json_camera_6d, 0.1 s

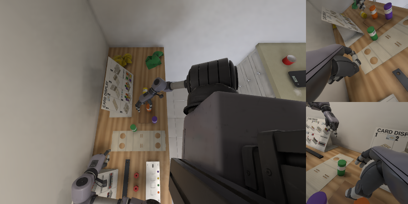R -64 53 864, -7 80 60, -96 12 -27, 71, tips 15 4 125, 24 89 125, 5 90 125, -11 40 66, -27 37 59. L -292 370 718, 0 47 88, 0 88 -47, 0, tips 33 -78 95, 26 -110 121, 5 -40 64, -11 -38 59, -27 -36 55. Base. Camera 1854, 0 -34 -94
{"right": {"position": [-0.064, 0.053, 0.864], "rotation": [0.285, 0.589, -0.756, -0.956, 0.115, -0.271], "gripper": 0.071, "thumb": [0.015, 0.004, 0.125], "index": [0.024, 0.089, 0.125], "middle": [0.005, 0.090, 0.125], "ring": [-0.011, 0.040, 0.066], "little": [-0.027, 0.037, 0.059]}, "left": {"position": [-0.292, 0.370, 0.718], "rotation": [1.000, -0.002, 0.003, 0.003, 0.884, -0.467], "gripper": 0.000, "thumb": [0.033, -0.078, 0.095], "index": [0.026, -0.110, 0.121], "middle": [0.005, -0.040, 0.064], "ring": [-0.011, -0.038, 0.059], "little": [-0.027, -0.036, 0.055]}, "base": [0.000, 0.000, 0.000]}

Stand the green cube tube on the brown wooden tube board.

{"right": {"position": [-0.078, 0.073, 0.859], "rotation": [0.396, 0.621, -0.677, -0.918, 0.242, -0.316], "gripper": 0.071, "thumb": [0.015, 0.004, 0.125], "index": [0.024, 0.089, 0.125], "middle": [0.005, 0.089, 0.125], "ring": [-0.012, 0.041, 0.065], "little": [-0.027, 0.038, 0.059]}, "left": {"position": [-0.292, 0.370, 0.718], "rotation": [1.000, -0.002, 0.003, 0.003, 0.885, -0.466], "gripper": 0.000, "thumb": [0.033, -0.079, 0.095], "index": [0.026, -0.110, 0.122], "middle": [0.005, -0.040, 0.064], "ring": [-0.012, -0.038, 0.059], "little": [-0.027, -0.036, 0.055]}, "base": [0.000, 0.000, 0.000]}
